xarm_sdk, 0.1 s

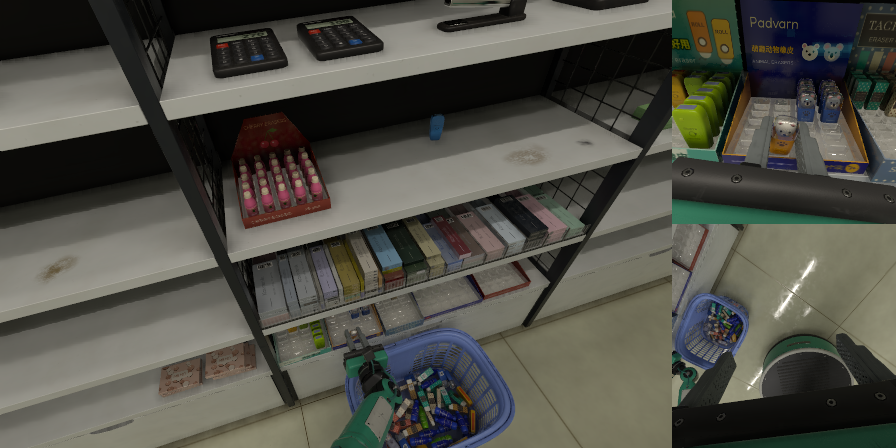R 613 29 849, 0 0 -100, 0 -100 0, 110. L 439 706 333, 66 72 -19, 71 -69 -14, 24. Camera 29 471 1234, 61 39 -69, 48 -88 -7
right.set_servo_cartesian([613.2, 29.2, 849.5, 179.9, 0.1, 0.0])
right.set_gripper_position(850)
left.set_servo_cartesian([439.1, 706.4, 333.0, -142.9, -76.2, 9.5])
left.set_gripper_position(188)

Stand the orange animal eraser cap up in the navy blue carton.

right.set_servo_cartesian([613.3, 29.3, 849.3, 180.0, 0.1, 0.1])
left.set_servo_cartesian([439.1, 708.3, 328.4, -156.9, -73.9, 23.0])
left.set_gripper_position(146)
